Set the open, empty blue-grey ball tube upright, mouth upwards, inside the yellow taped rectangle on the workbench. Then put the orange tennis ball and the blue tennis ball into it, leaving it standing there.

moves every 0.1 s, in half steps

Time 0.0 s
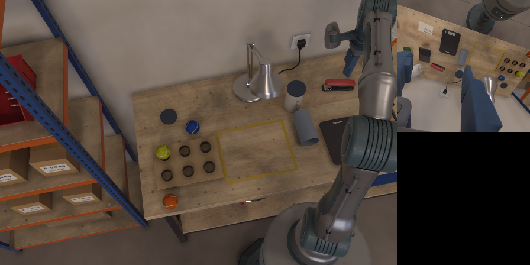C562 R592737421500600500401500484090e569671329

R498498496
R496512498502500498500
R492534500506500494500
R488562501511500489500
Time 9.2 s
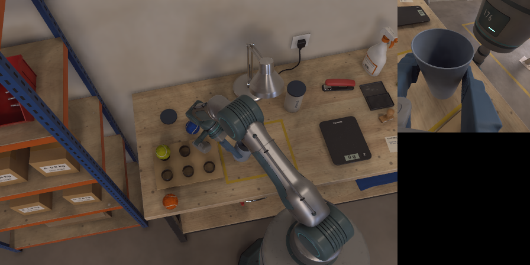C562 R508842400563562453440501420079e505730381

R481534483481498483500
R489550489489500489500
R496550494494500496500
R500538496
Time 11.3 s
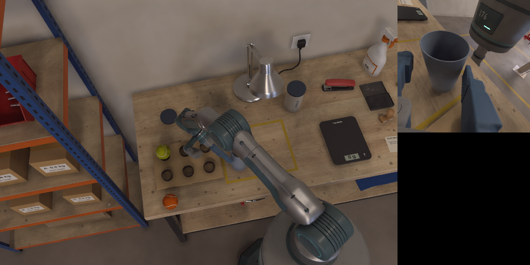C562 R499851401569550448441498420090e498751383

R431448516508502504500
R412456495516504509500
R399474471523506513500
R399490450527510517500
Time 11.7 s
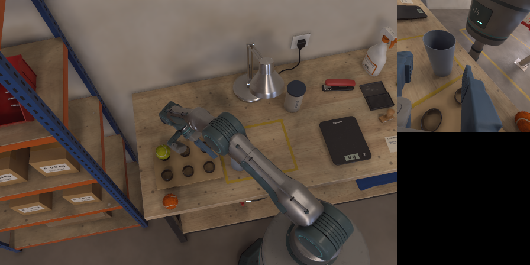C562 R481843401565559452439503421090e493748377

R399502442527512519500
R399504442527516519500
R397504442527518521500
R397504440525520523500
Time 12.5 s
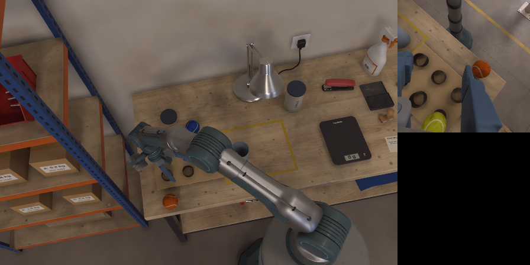C562 R438845378533587465418508443090e483734358

R405518439515528523500
R419536440513526521500
R451550451507518514500
R482550467504508508500
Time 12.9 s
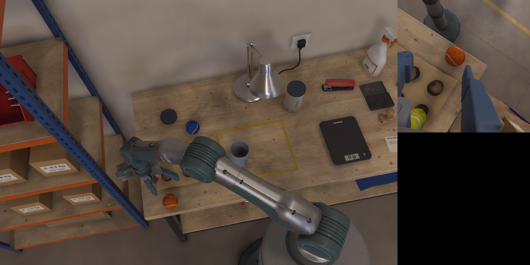C562 R421851366516594469410501457090e479733351

R501534482
hold
R504498498500502502500
hold
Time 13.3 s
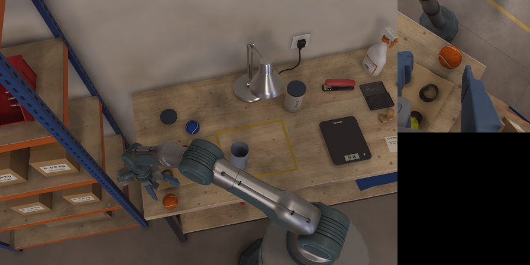C562 R421856364514594469409500458090e478735350

hold
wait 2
R504496498
R506496498
hold
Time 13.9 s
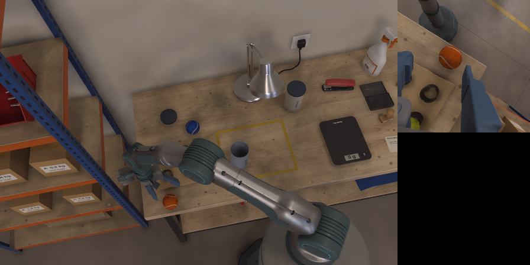C562 R421856364514594468409500459090e478734350

hold
hold
R506512492
R509528486502498500500
R511546483
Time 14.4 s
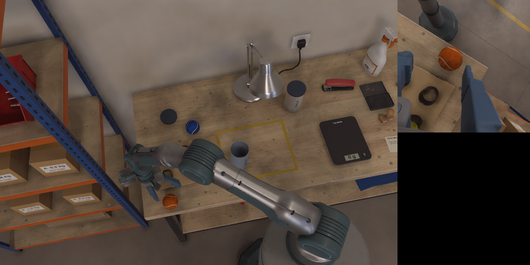C562 R422859363514594469409500458090e477736350

R509552480
R511550481
R509540484
R509528488
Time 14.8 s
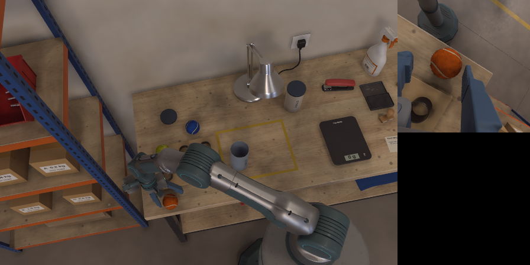C562 R424869360514594469409500458090e475741350

R506520492
R504508496
hold
hold
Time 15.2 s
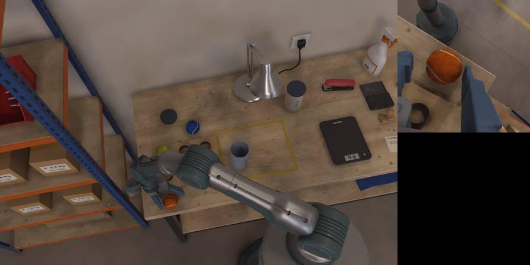C562 R424872359514594469409500458090e475743350

R502498498500500500467
hold
hold
hold
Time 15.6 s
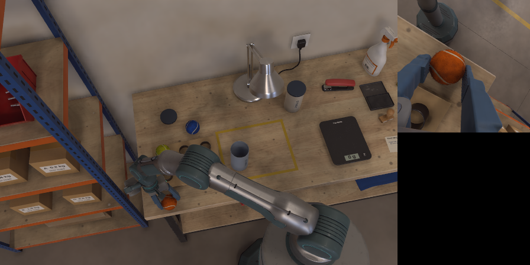C562 R424872359514594469409500458064e475743350

hold
R502496498
R502496498500500500492
hold
hold
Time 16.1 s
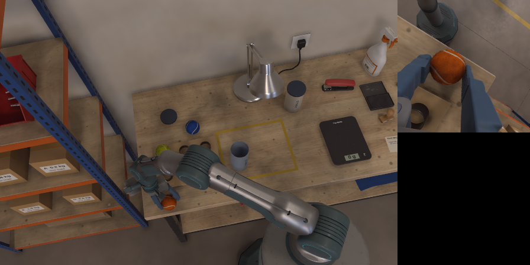C562 R424872359515594469409500458064e475743350

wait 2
R506470500
R514442505
R535420516504500502500
R561420527
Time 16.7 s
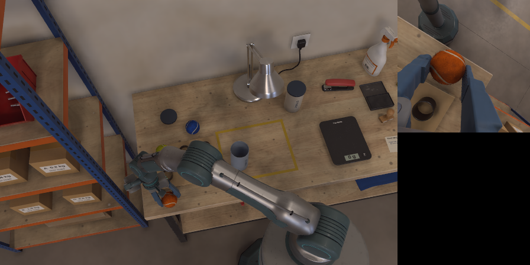C562 R427863361514594470409500458064e478734350

R576424538506502502500
R582432544506502502500
R584438549508500502500
R583440551508500502500
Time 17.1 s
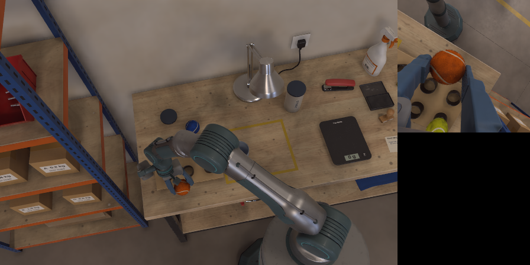C562 R443849370511596474409499459064e490716352

R585442551508500502500
R590446549510500503500
R591452551512500505500
R593456553512500505500
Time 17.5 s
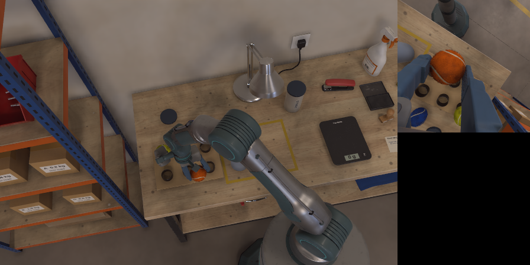C562 R460839380507598480409498459064e503702354

R593460555512500505500
R595464555514500505500
R597472555516500505500
R597480555516498503500
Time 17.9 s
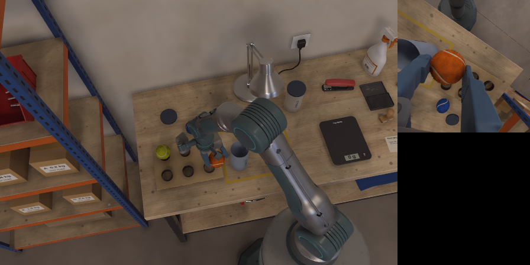C562 R479832392502599489409498459064e518693355

R597486555514498503500
R591490555514498503500
R576494544512500501500
R556498531510500499500
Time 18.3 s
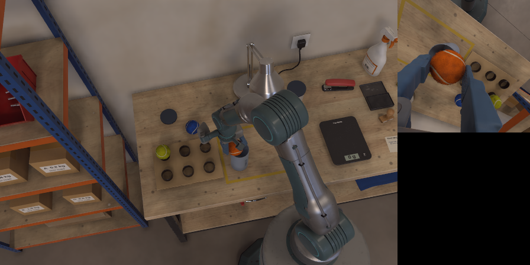C562 R497830402499600498409499458064e528688357

R529500516
R512498505
hold
hold
